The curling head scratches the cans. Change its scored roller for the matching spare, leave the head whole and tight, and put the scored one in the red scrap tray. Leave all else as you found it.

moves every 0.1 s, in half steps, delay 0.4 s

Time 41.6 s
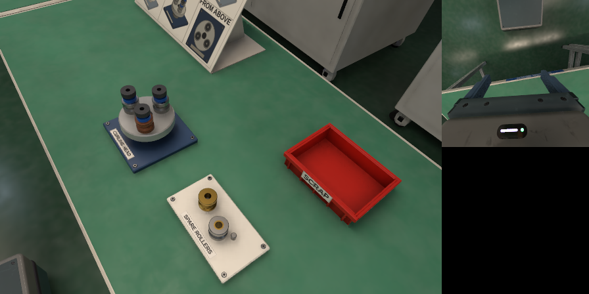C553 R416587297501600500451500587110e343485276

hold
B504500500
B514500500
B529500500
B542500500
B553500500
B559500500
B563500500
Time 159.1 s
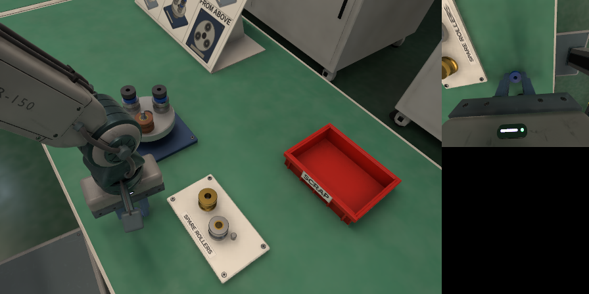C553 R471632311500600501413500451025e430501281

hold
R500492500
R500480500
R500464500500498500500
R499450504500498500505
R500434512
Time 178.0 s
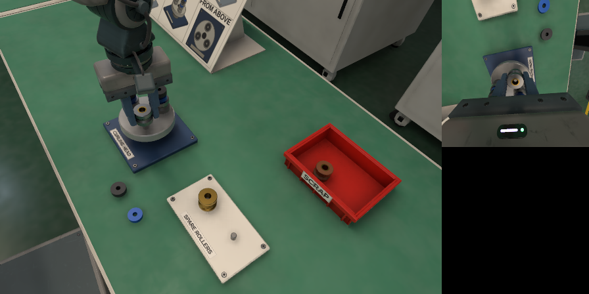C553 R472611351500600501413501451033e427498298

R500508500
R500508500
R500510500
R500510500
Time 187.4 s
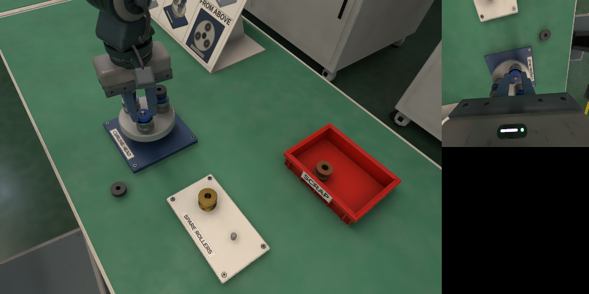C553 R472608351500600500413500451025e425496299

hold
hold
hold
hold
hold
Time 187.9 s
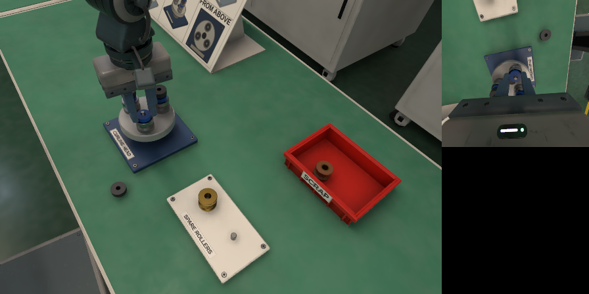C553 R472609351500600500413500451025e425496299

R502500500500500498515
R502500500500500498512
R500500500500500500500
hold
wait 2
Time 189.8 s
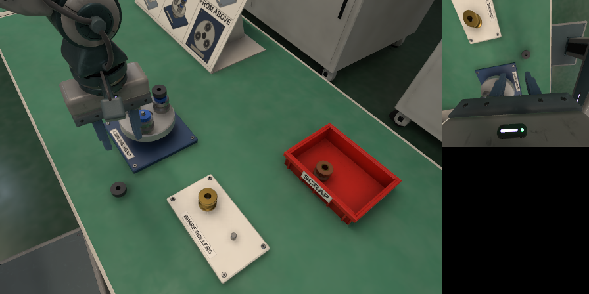C553 R465608330501600501413501451041e411490293

R495566491500500500495
R500548498
R500530500
R500514500
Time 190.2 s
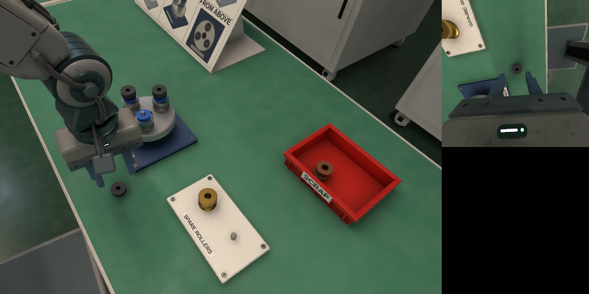C553 R462624323501600501413501451044e420494291

hold
hold
hold
R500498500500500500479
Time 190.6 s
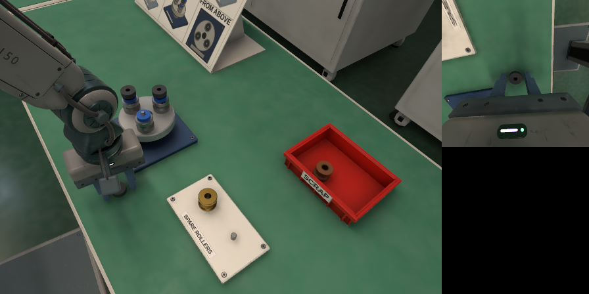C553 R462631323500600501413501451039e427498292

hold
R500500500
hold
hold
hold
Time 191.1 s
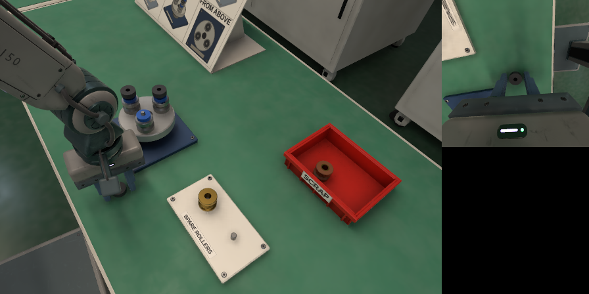C553 R462631323501600501413501451027e427498292

R500492500
R500482502
R500466502
R500452502
R499438504
R501430508
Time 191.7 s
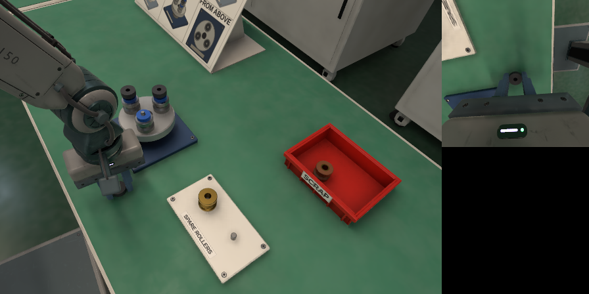C553 R462630323501600501413501451026e425497292

R506428515
R511432520
R514446527
R515458535
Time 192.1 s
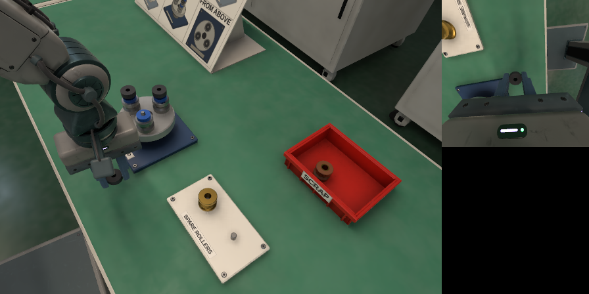C553 R462618324501600501413501451026e415492291

R517468547
R521474558
R524480567
R525488571
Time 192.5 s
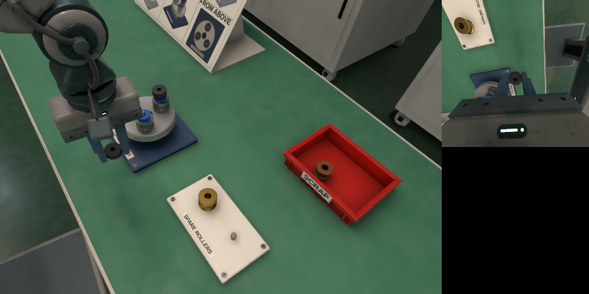C553 R464606329501600501413501451026e408489293

R523500560e549520508
R517512547
R511516530
R505514519
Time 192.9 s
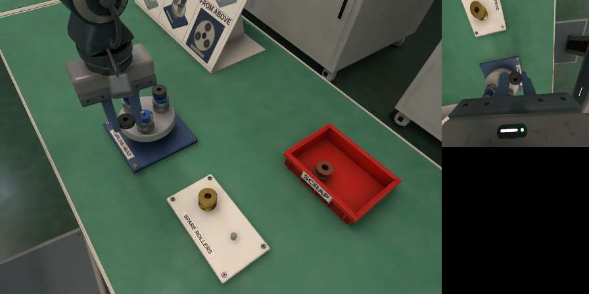C553 R469601343500600500413501451026e414491296

hold
hold
R500500500
hold
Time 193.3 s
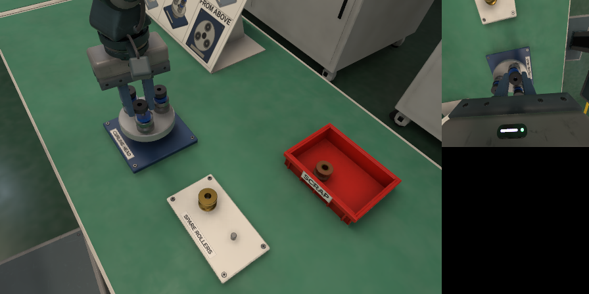C553 R471604350500600501413501451026e422495298

hold
hold
hold
R500500500
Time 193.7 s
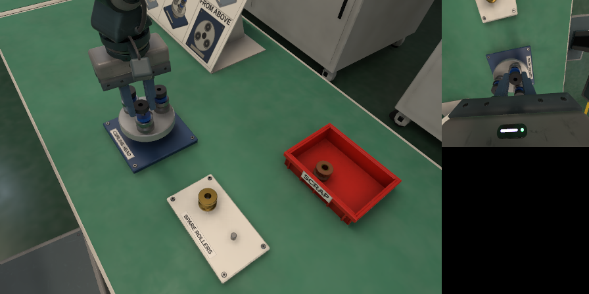C553 R472604350501600501413501451026e422495298

R502502500
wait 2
R500502500
hold
R500502502
R500502502
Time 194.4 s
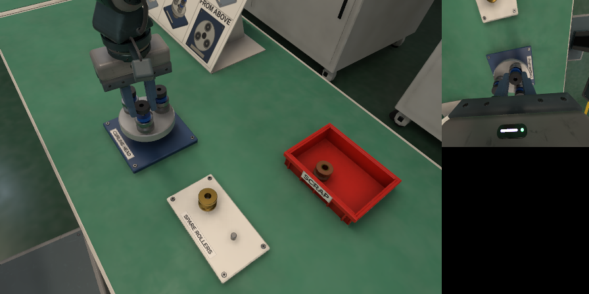C553 R472605351501600501413501451026e423495298

R500502500
R500502500
R500498500
hold
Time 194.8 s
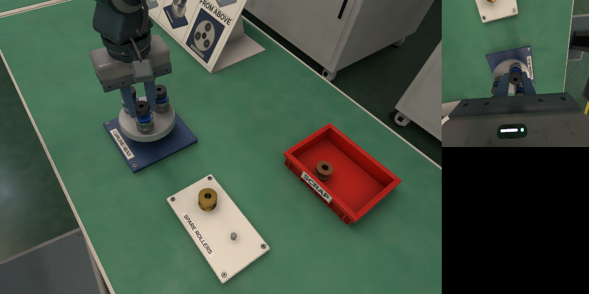C553 R472605351501600500413501451026e423495298

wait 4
R500498502502512500500
R500500502502544500500
R500502502500574498500
R500504502500586498500
R502506500500586500500
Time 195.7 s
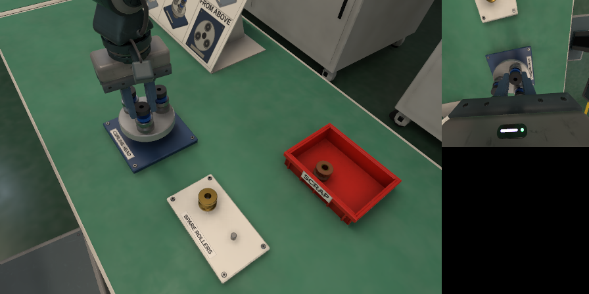C553 R472606350500600501411500453026e423495298

R502506500500586500500
R502504500500588498500
R502504500500588498500
R502502500500586500500
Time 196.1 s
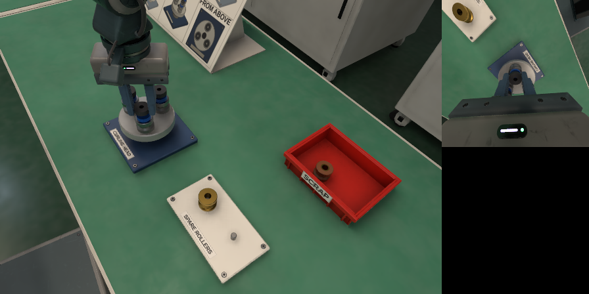C553 R471606350501600500400501508026e420494302

R502502500500586500500
R502504500500588498500
R502504500500588498500
R502502500500586500500
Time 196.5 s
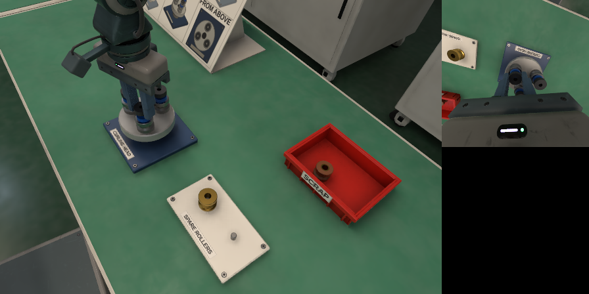C553 R471606350501600500424501565026e418493306

R502502500500586500500
R502504500500588500500
R502504500500588500500
R502502498500586500500
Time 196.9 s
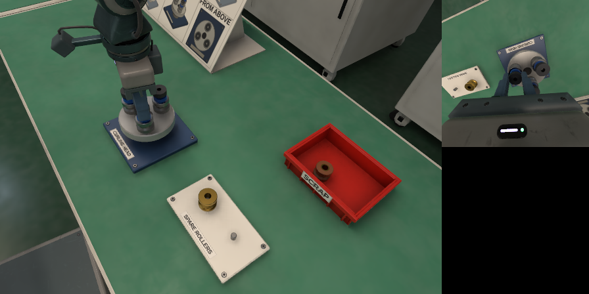C553 R471606350501600499477501597026e416493309

R502502498500586500500
R502504498500588500500
R502504498500588500500
R502502498498574500500
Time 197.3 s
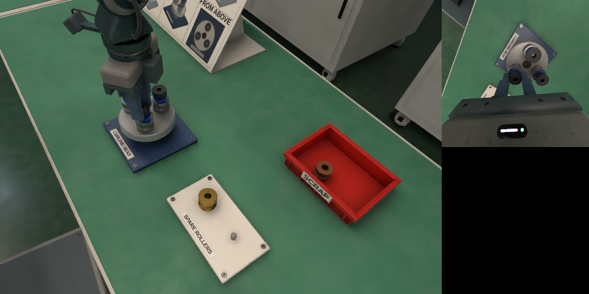C553 R471606351500600499539501592026e414492312

R502502498498542500500
hold
hold
R502502498500500500505
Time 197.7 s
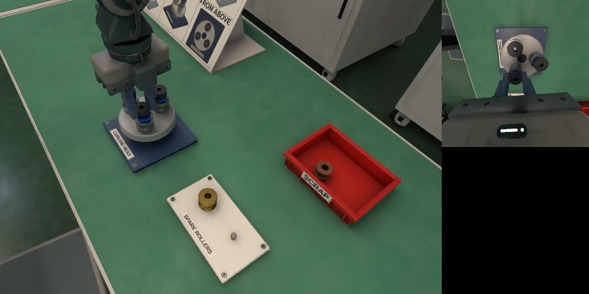C553 R471606351499600499584501554026e413492315

hold
hold
hold
hold
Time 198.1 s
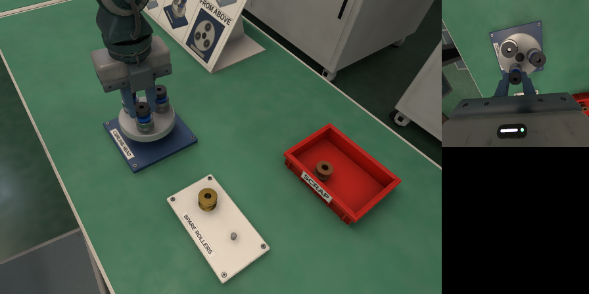C553 R471606351499600499587501549026e413492315

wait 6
R502502498498498500500
hold
hold
hold
hold
hold
R500502498498504500500
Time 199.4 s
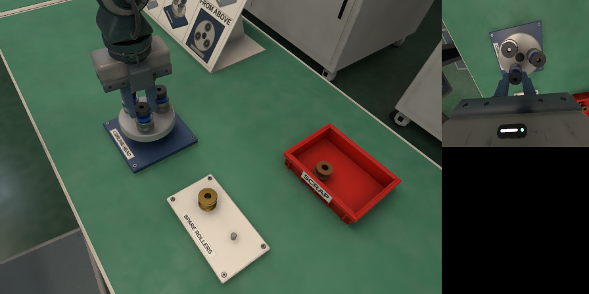C553 R471606351499600499587501549027e413492315

R500502498498516500500
R500502498500526500500
R502502498500532502500
R502502498498532502500
R502502498498532500500
R502502498500532500500
R502502498500532500500
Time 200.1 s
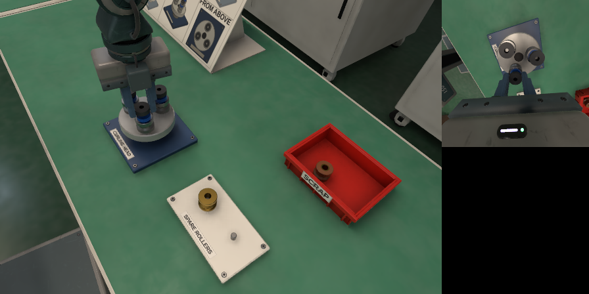C553 R471606351499600499593501537027e412492316

R502502498500532500500
R502502498498532500500
R500502498498532500500
R500502498500532500500
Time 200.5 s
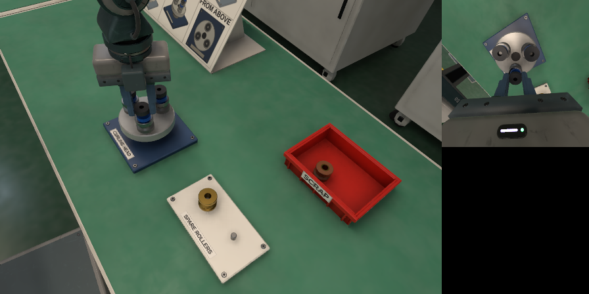C553 R471606351499600499599502514027e412492317

R500502498500532500500
R502502498500532500500
R502502498500532500500
R502502498498532500500
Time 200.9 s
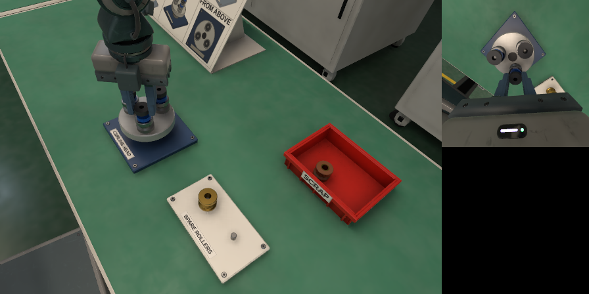C553 R471606351499600499600501491027e411492318

R502502498498532500500
R502502498500532500500
R502502498500526500500
R502502498500514500500
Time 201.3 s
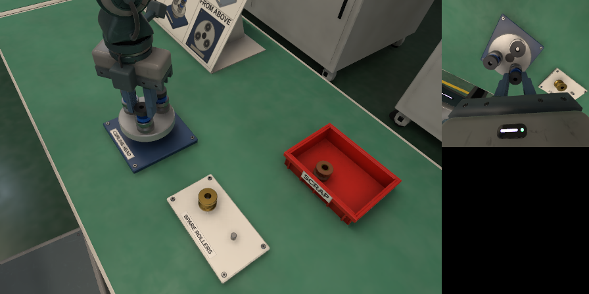C553 R471606351498600499595501468027e411492319

hold
hold
R502502498500510500500
R502502498498534500500
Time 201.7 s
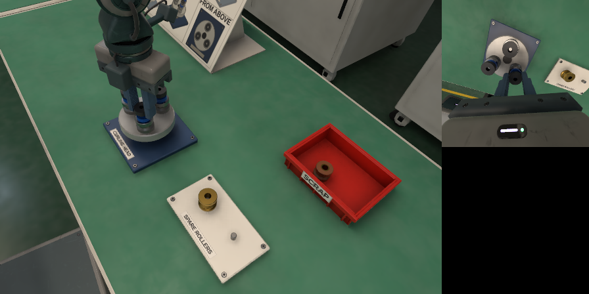C553 R471606351498600499587501450027e411492320

R502502498498554500500
R502502498500558500500
R502502498500548500500
R502502498498540500500
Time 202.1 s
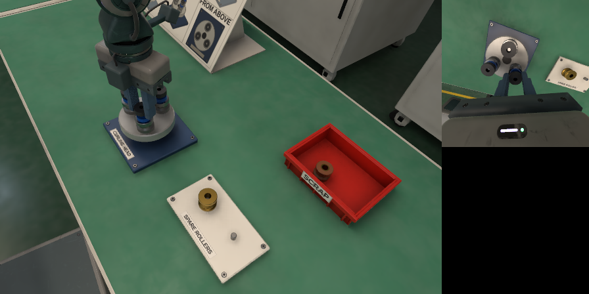C553 R471606351498600499583501444027e410492320

R502502498498536500500
R502504498498534500500
R502504498498534500500
R502502498498532500500
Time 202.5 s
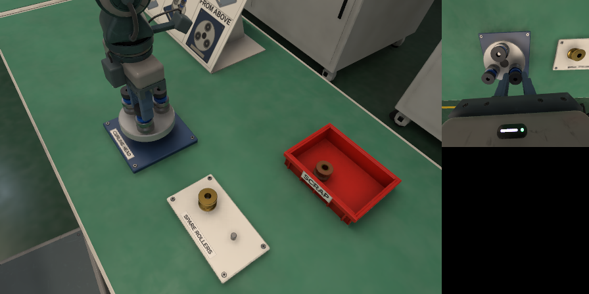C553 R471606351498600500557501418027e410493322

R502502498498526498500
R502502498498524498500
R502502498498524500500
R502502498498524500500
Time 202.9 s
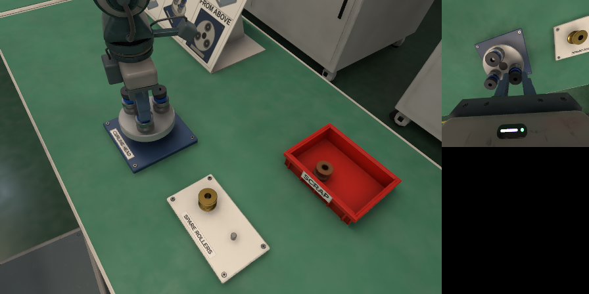C553 R472606351497600500532501405027e404494333

R502502498498524500500
R502502498498524498500
R502502498498522498500
R502502498498516500500
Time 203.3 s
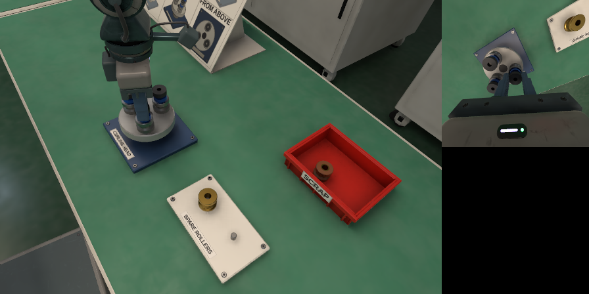C553 R472606351498600500517501401027e400498343

hold
hold
R500500500500500500515
hold
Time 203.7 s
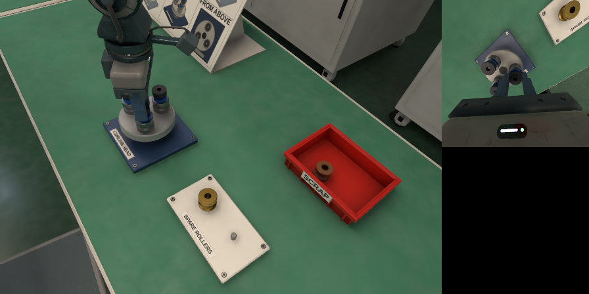C553 R472606351498600501500501400027e396504353

hold
hold
hold
hold
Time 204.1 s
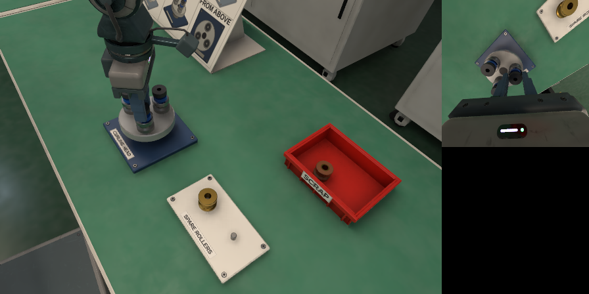C553 R472606351498600501498501400042e396504354

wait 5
R500500498500490500500
R500500498500466500500
R500500500500446500500
R500500500500438500500
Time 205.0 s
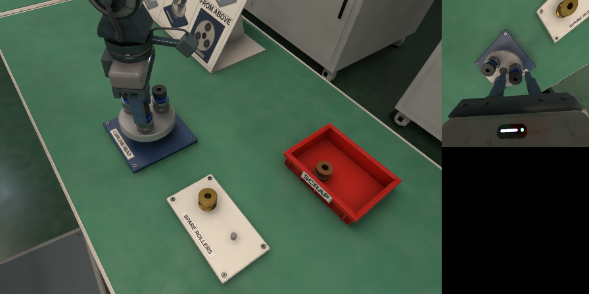C553 R472606351498600501499501400042e396504354

R500500500502436500500
R500498498502436500500
R498498498500436500500
R498500500500436500500
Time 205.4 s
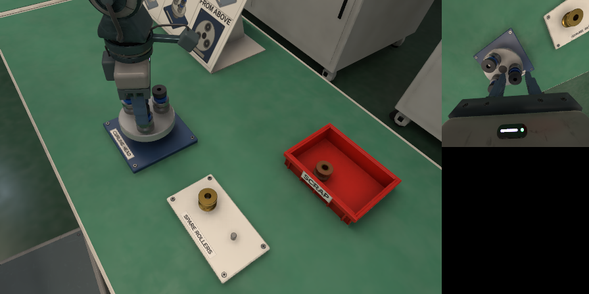C553 R472606351498600500526500403042e397502350

R500500500500438500500
R500500500500438500500
R500500500500436500500
R500500500500436502500
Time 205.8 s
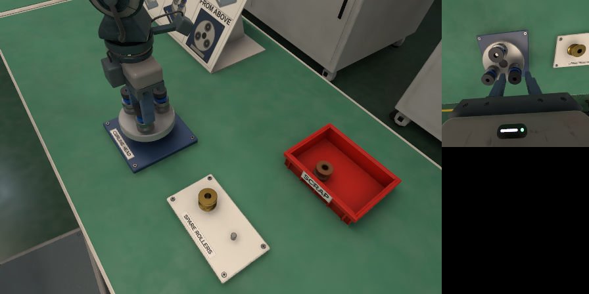C553 R471606351498600499567501425042e399499345

R500498500502438502500
R500500500502438500500
R500500500500436500500
R500500500500436500500
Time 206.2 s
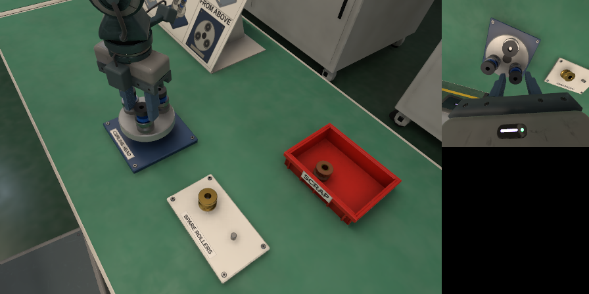C553 R471606351498600498593501463042e401497340

R500500500500436500500
R500500500500438500500
R500500500500438500500
R500500498502436500500
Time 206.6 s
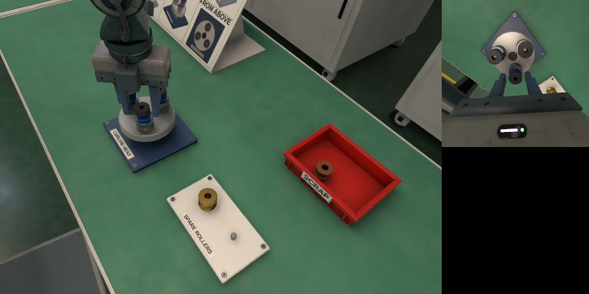C553 R471606351498600498600502509042e402495336

R500500498502436502500
R500498500500436500500
R500500502500438500500
R500500500500438500500
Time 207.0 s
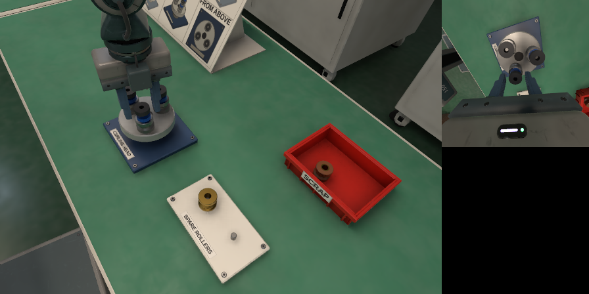C553 R471606351500600497585502552042e404494333

R500500498500436500500
R500500500500436500500
R500500500500436500500
R500500500500446500500
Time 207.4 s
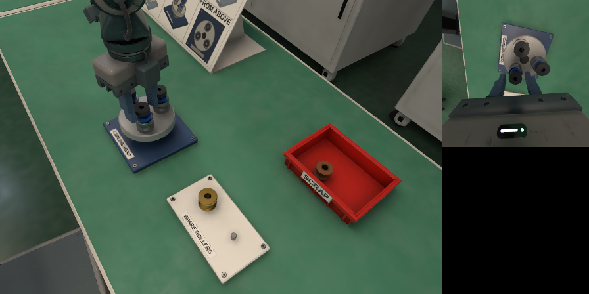C553 R471606351500600498553502585042e405493330

R500500500500470502500
hold
R500500500500500500500
hold
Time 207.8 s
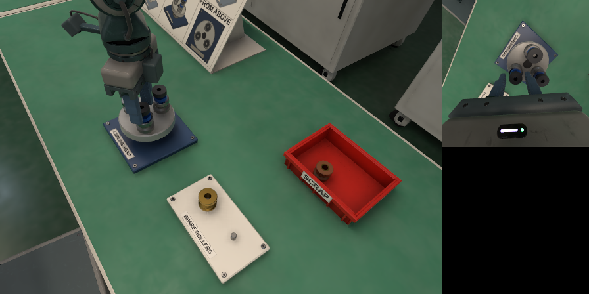C553 R471606350501600498509502600042e406493327

hold
hold
hold
R500500500500500500495
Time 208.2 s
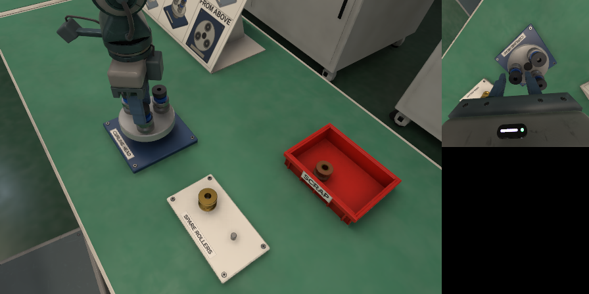C553 R471606350501600498501502600042e406493327

hold
hold
R500500500500500500495
hold
R500500500500500500495
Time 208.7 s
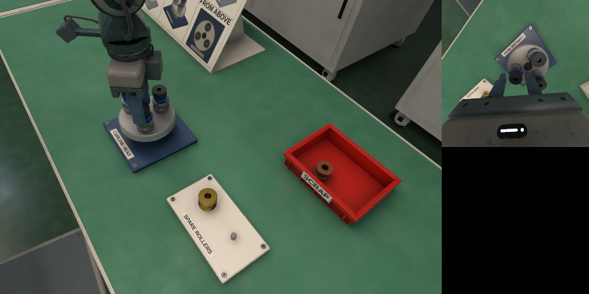C553 R471606350501600498501502600037e406493327

hold
R500500498500500500495
hold
hold
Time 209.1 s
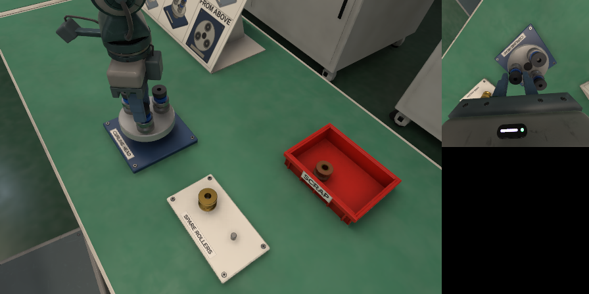C553 R471606351501600498501502600027e406493327

hold
hold
R500500500
hold
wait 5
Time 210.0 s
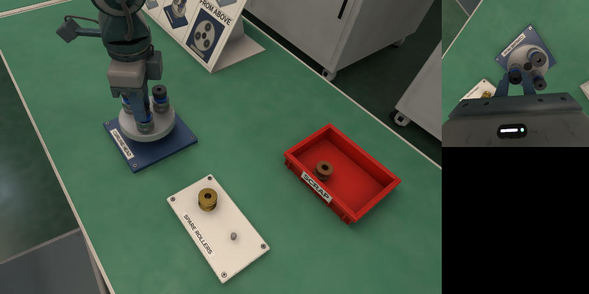C553 R471606351501600498501502600027e406493327

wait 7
R500500500500512500500
R500500500500544500500
R500500500500570500500
R500500500500580500500
R500500500500582500500
R500500500500582500500
R500500500498582500500
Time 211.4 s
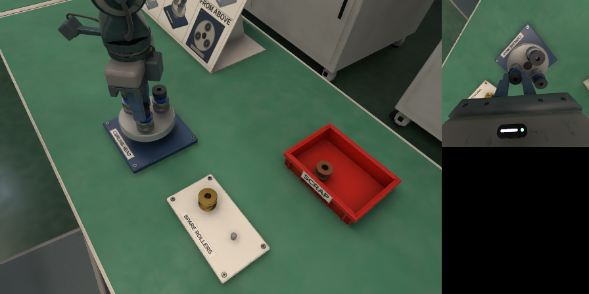C553 R471606351501600498521502598027e406493328

R500500500498582500500
R500500500498582500500
R500500500500582500500
R500500500498582500500
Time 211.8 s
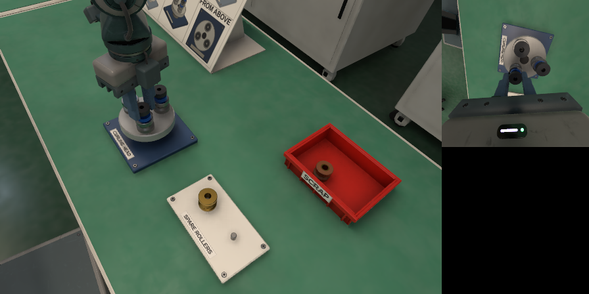C553 R471606351500600498572502569027e404494332

R500500500498582500500
R500500500500582500500
R500500500500582500500
R500500500498582500500
